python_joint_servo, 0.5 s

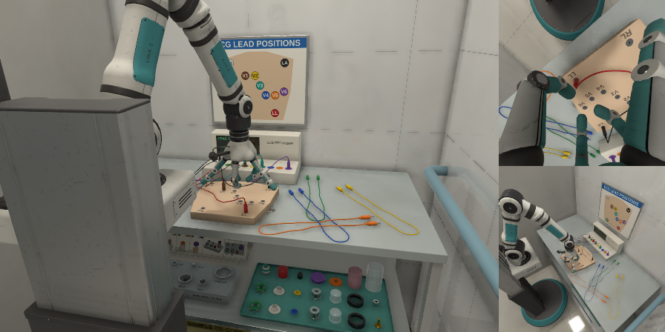R joints 25 15 133 0 32 -23, 399 -161 127, 0 0 -100, 100 -3 0, 40, tips 0 -29 132, 113 -37 129, 16 22 132, -17 23 133, -113 -37 129. Torso joints 753. Base. Camera -583 -429 570, 91 22 -35, 23 -97 -3
arm.servo_j([0.441, 0.259, 2.326, -0.002, 0.554, -0.405])
arm.gripper.move(0.040)
arm.move_thumb(0.000, -0.029, 0.132)
arm.move_index(0.113, -0.037, 0.129)
arm.move_middle(0.016, 0.022, 0.132)
arm.move_ring(-0.017, 0.023, 0.133)
arm.move_little(-0.113, -0.037, 0.129)
torso.move(0.753)
base.move(0.000, 0.000, 0.000)

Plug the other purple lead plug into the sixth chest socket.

arm.servo_j([0.069, 0.264, 2.268, 0.005, 0.608, 0.168])
arm.move_thumb(0.000, -0.029, 0.133)
arm.move_middle(0.016, 0.022, 0.133)
arm.move_ring(-0.017, 0.022, 0.133)
